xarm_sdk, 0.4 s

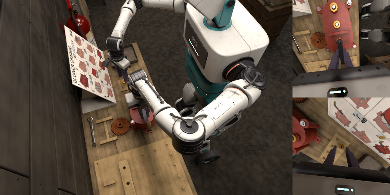R 454 -200 875, 0 0 -100, 49 -87 0, 39. L 405 105 944, 0 7 -100, -100 -1 0, 17. Base. Camera 459 559 1824, -8 -52 -85, -96 27 -7
right.set_servo_cartesian([453.7, -200.5, 874.6, -179.8, 0.1, 29.1])
right.set_gripper_position(257)
left.set_servo_cartesian([404.8, 104.6, 943.9, -179.9, 3.9, -89.2])
left.set_gripper_position(114)
base.move(0.0, 0.0, 0.0)

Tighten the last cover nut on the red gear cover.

right.set_servo_cartesian([453.6, -200.4, 874.5, -179.8, 0.1, 29.1])
left.set_servo_cartesian([405.5, 104.5, 935.3, -179.9, 4.0, -89.2])
left.set_gripper_position(0)
